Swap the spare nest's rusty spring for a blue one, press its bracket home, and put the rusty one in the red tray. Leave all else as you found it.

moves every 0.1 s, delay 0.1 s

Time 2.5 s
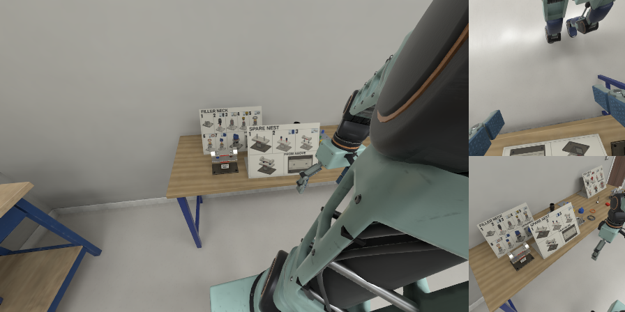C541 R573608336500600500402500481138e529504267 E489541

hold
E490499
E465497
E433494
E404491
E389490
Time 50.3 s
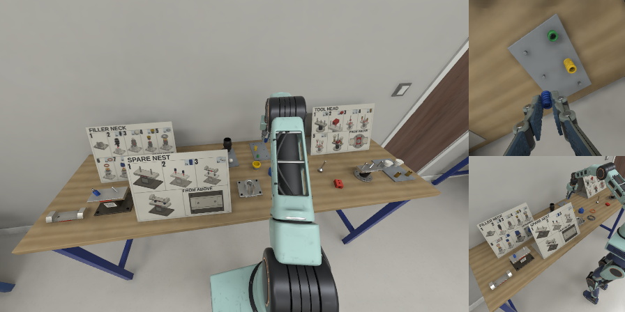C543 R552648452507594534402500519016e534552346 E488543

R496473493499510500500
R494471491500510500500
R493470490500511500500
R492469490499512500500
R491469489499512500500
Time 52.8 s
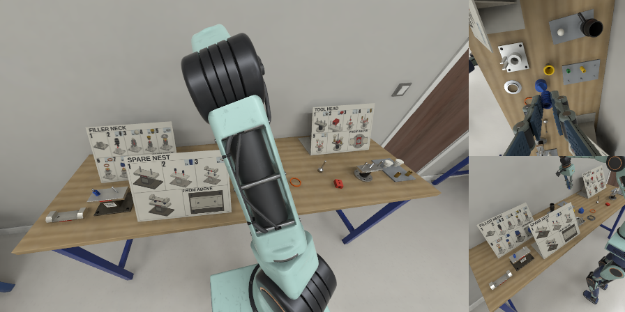C543 R507588400533594507478500598016e498520309 E488543

R484499486500507500500
R491499492
hold
hold
hold
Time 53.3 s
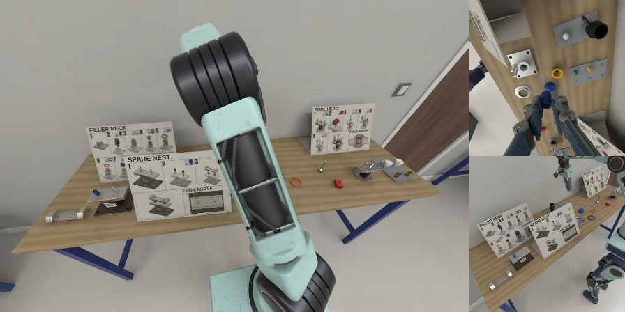C543 R502588395534594505486500599016e495519306 E488543

R500500500500501500500
hold
R500500500500500500500 B500502500
B500505500
B499508500
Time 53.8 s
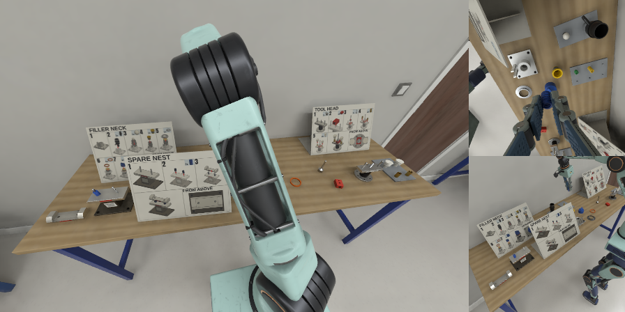C543 R502588395534594504487500599016e495520307 E488543

B499510500
B499512500
B499514500
B498517500
B498519500
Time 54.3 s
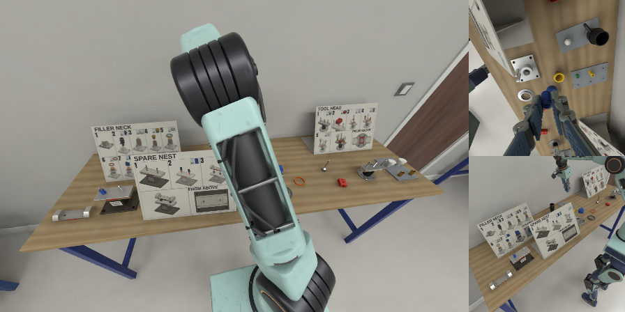C543 R502588395534594504486500599016e496520307 E488543

B498521500
B498523500
B498525500
B498527500
B498529500
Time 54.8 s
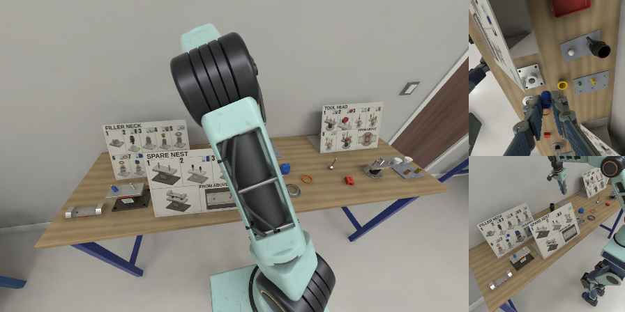C543 R502588395534594504486500599016e497520307 E488543

B497530500
B497532500
B497534500
B497535501
B497535501
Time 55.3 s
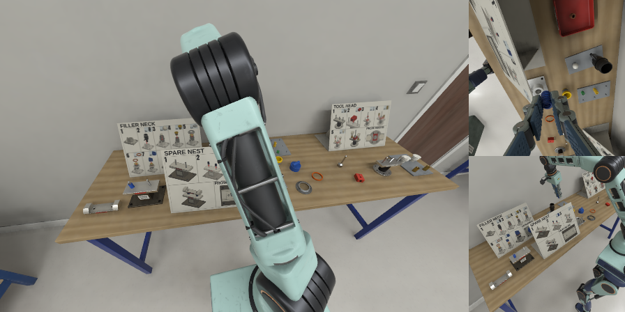C543 R502588395534594504486500599016e497519307 E488543

B497536500
B496537500
B496538500
B497540500
B497539500
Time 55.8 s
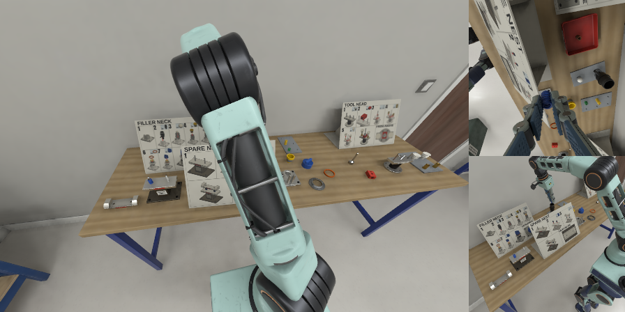C543 R502588396534594505486500599016e497520307 E488543

B496540500
B496540500
B497540500
B497540500
B497539500
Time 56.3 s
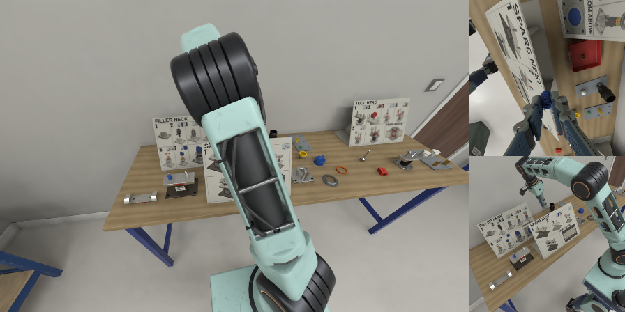C543 R502588395534594505486500599016e497519307 E488543

B496539500
B496539500
B497537500
B497535501
B497535501
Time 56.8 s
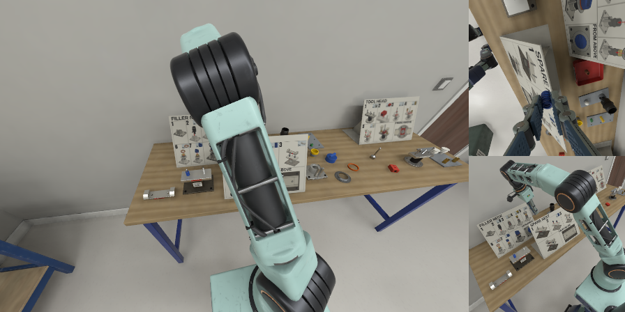C543 R502588395534594505486500599016e497520307 E488543

B497534500
B497532500
B497531500
B497529500
B498527500
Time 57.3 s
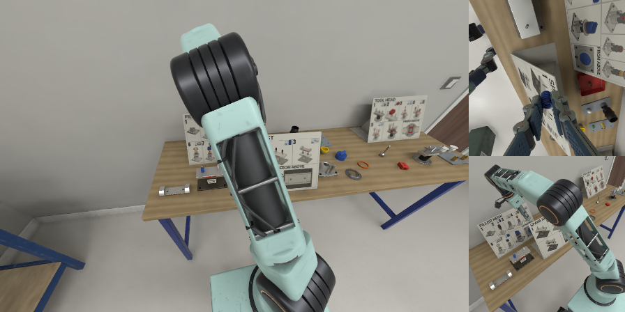C543 R502588395534594504486500599016e497520307 E488543

B498525500
B498524500
B498522500
B498520500
B498517500
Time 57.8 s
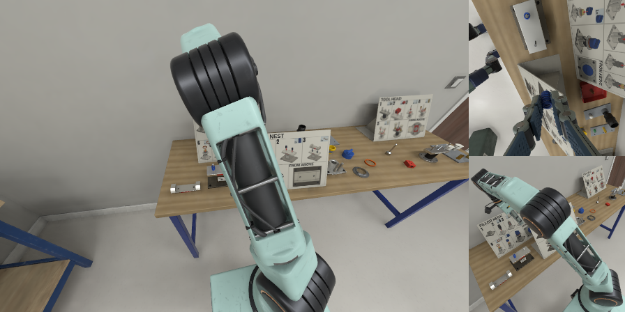C543 R502588396534594505486500599016e497519307 E488543

B499515500
B499512500
B499510500
B499508500
B500506500
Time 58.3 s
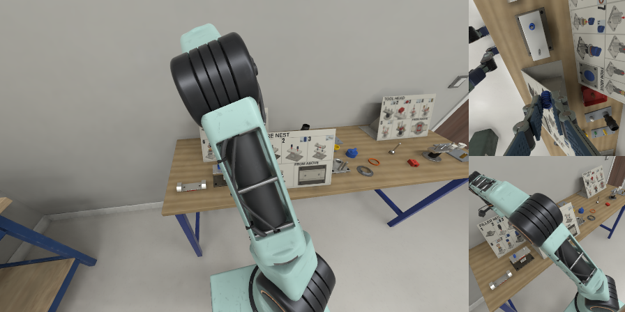C543 R502588395534594504486500599016e496520307 E488543

hold
hold
hold
hold
hold
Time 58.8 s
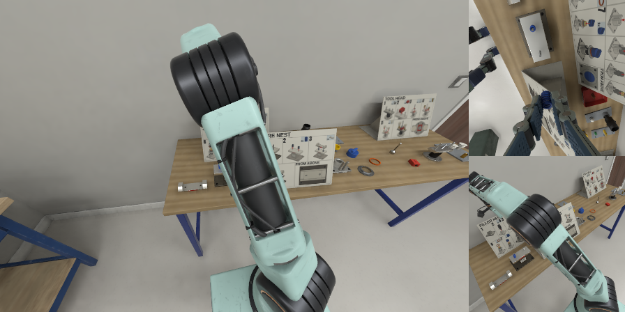C543 R502588395534594504486500599016e495520307 E488543

R500509500
R501518500
R500525501
R500528501
R500532500
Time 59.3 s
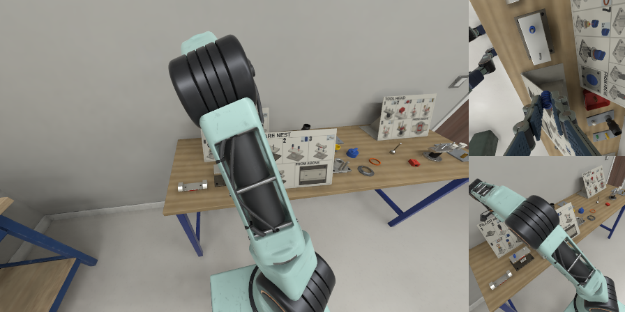C543 R502596396534594504487500599016e494520307 E488543

R500532499
R500533499
R500534499
R500534499
R501533499
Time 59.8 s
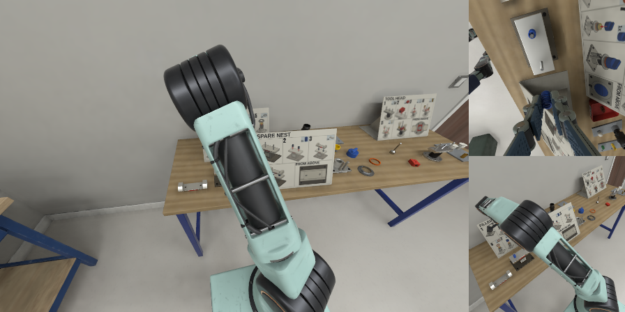C543 R502615395534594504487500599016e492523309 E488543

R501530500
R501528500
R501526500
R500520500
R500511499
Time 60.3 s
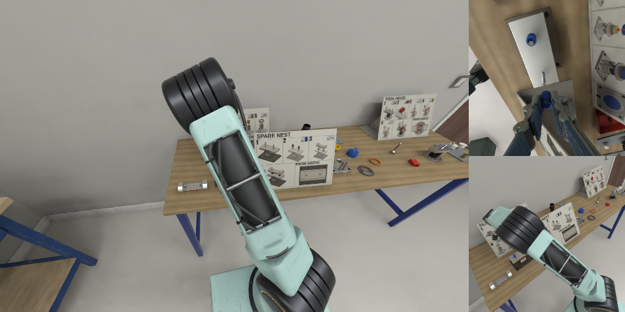C543 R503629395534594504486500599016e488527313 E488543

R500503499
hold
hold
E502501
E517505
E544514
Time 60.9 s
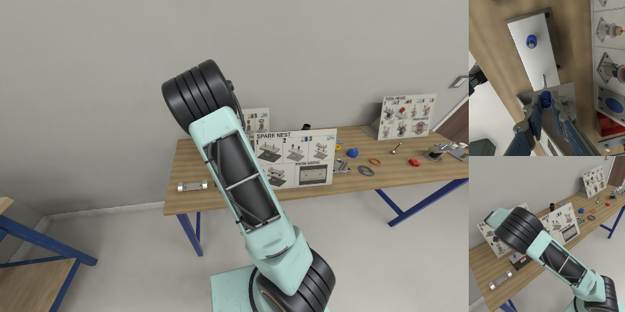C543 R503632395534594504487500599016e488528314 E489543

E578526
E608536
E631544
E640547
E637545
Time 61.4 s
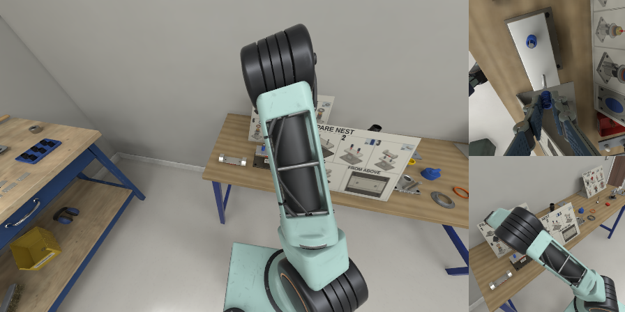C549 R558630386533594493521500598016e516526314 E508550

E618539
E589529
E553518
hold
hold
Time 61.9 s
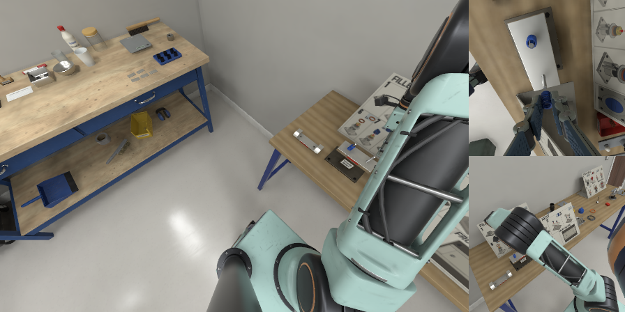C562 R640627320521594474577500564016e563523290 E547562

hold
hold
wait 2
R500502500
R500504500
R500505500
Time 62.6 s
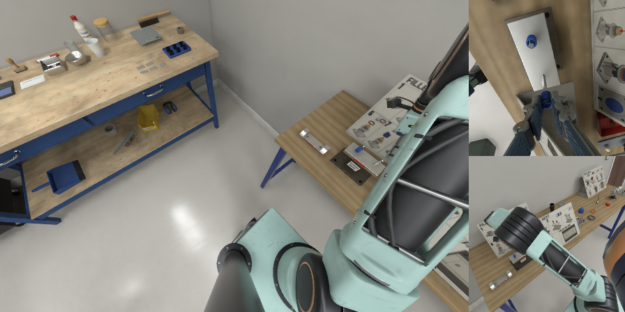C563 R643627316521594473579500561016e565522288 E549563

R499505500
R499505500
R500504501
R500502501
R500501500
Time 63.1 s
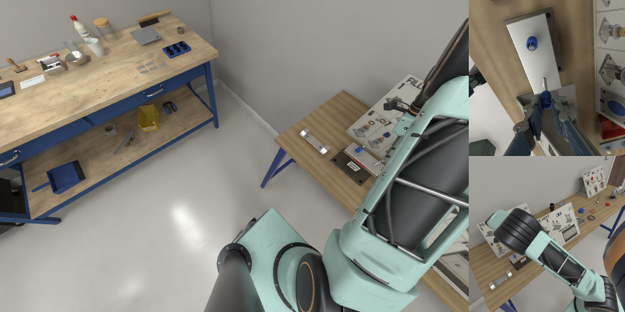C563 R643629316521594473579500561016e565523289 E549563

hold
hold
R500501500
R500502500
R500502500
R501502500
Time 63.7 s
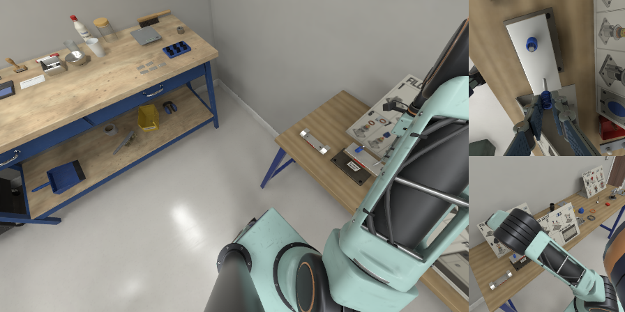C563 R643630316521594473579500561016e565524289 E549563

R501503500
R500503500
R500503500
R500503500
R500503500
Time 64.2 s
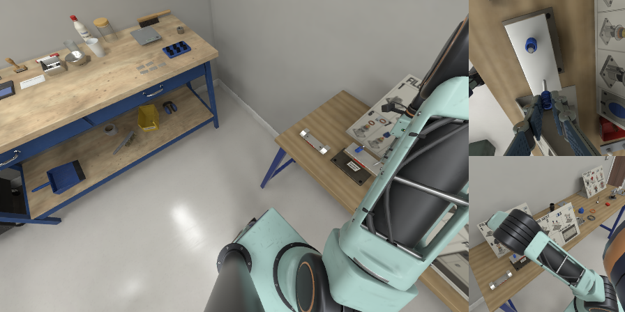C563 R643632316521594473579500561016e565524290 E549563

R500503500
hold
hold
hold
R499503499
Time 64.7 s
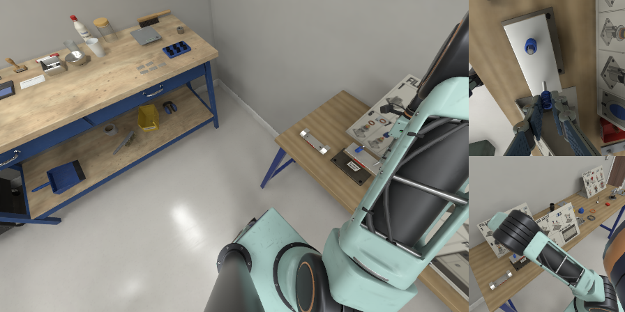C563 R643633316521594473579500561016e566525290 E549563

R499506499
R500508500
R500509500
R500509500
R500509500
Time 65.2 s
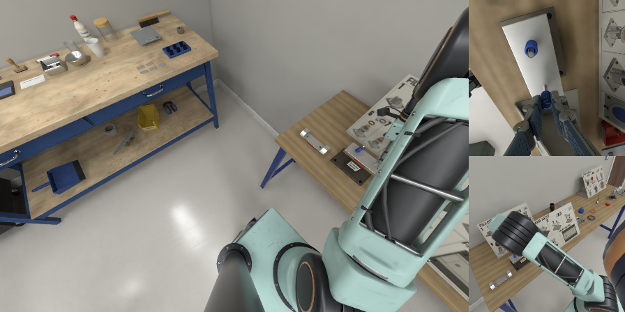C563 R643637315521594473579500561016e566526291 E549563

R500508500
R500506500
R500505500
R499505500
R499504500
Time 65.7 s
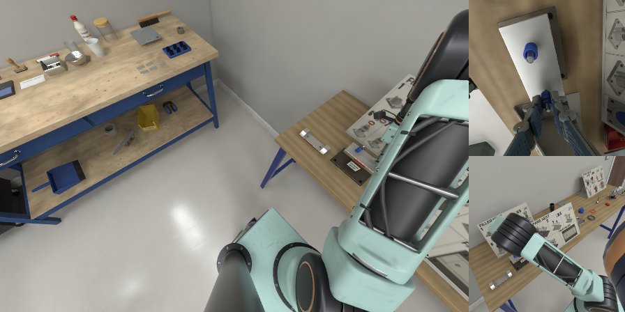C563 R643640315521594473579500561016e567528293 E549563

R500503500
R500502500
hold
hold
hold
R500500500500500500518
